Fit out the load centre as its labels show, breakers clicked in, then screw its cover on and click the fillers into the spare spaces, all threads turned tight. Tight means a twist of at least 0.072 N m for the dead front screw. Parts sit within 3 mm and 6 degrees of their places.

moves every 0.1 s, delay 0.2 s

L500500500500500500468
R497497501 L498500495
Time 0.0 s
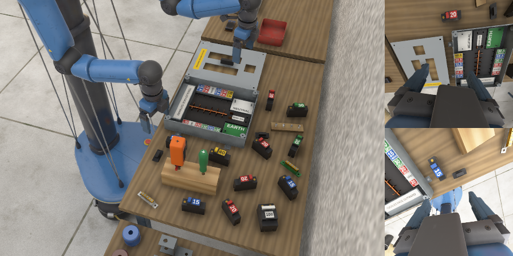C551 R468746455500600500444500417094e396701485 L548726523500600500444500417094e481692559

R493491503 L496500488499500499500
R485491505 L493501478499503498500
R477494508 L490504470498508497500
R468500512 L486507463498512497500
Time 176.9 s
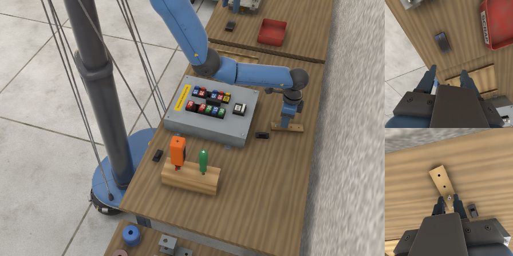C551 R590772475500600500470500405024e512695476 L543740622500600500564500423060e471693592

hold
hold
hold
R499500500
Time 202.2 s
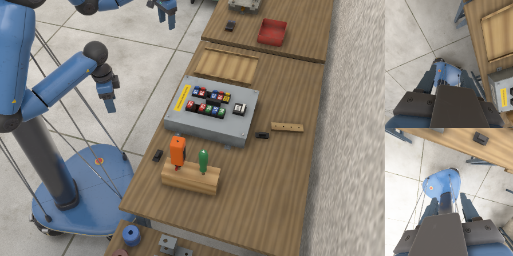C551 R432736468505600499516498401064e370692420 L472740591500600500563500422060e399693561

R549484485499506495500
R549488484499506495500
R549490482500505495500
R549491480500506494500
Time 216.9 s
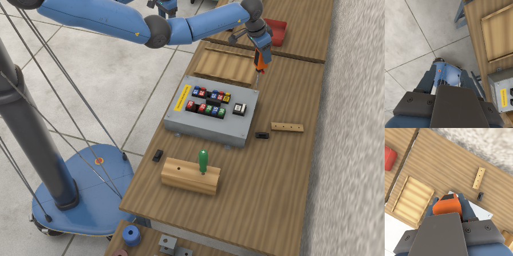C551 R566718510533594512537499407046e472664473 L472740591500600500563500422060e399693561

R499504499
R499507499
R499508499501500500500
R499507500
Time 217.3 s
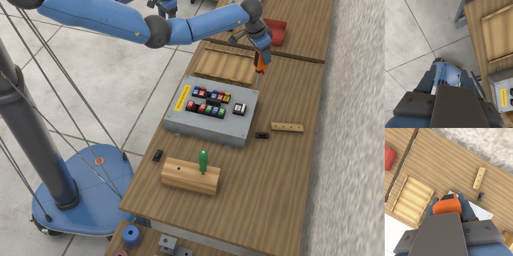C551 R566721510533594512537499407046e472664473 L472740591500600500563500422060e399693561

R499506500
R499505500
R500505500
R499505500
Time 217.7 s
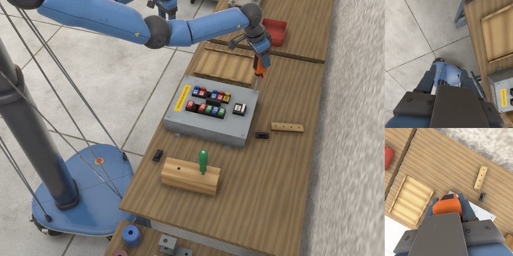C551 R566724510533593513537500407046e472664473 L472740591500600500563500422060e399693561

R499507500
hold
hold
hold
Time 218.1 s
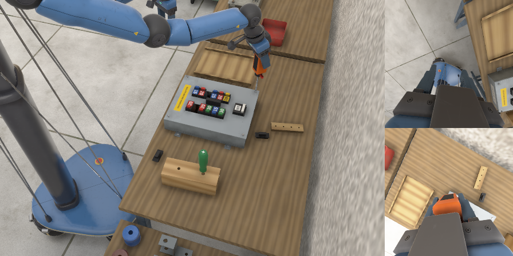C551 R566724510534593513537499407046e473663473 L471740591500600500563500422060e399693561

hold
hold
R499507499
hold
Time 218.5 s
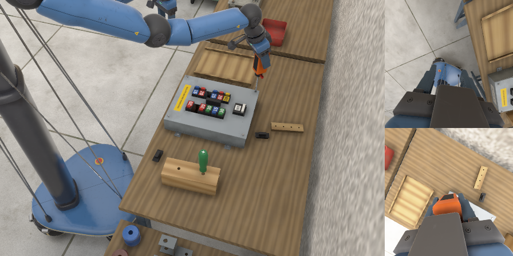C551 R566724510533593513537499407046e473663473 L472740591500600500563500422060e399693561

hold
R500507500
hold
hold
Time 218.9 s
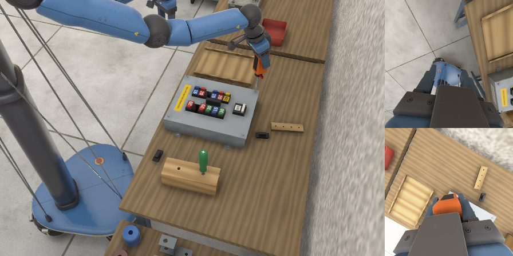C551 R566724510534593513537499407046e473663473 L472740591500600500563500422060e399693561

hold
hold
hold
R499507500
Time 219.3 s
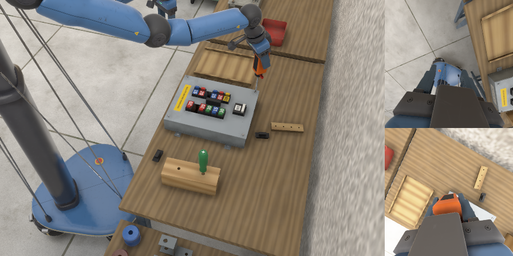C551 R566724510533593513537499407046e473663473 L472740591500600500563500422060e399693561

hold
hold
hold
hold
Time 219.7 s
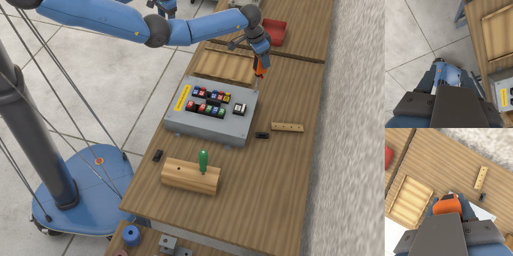C551 R566724510534593513537499407046e473663473 L472740591500600500563500422060e399693561

R500507499
hold
hold
R499507500
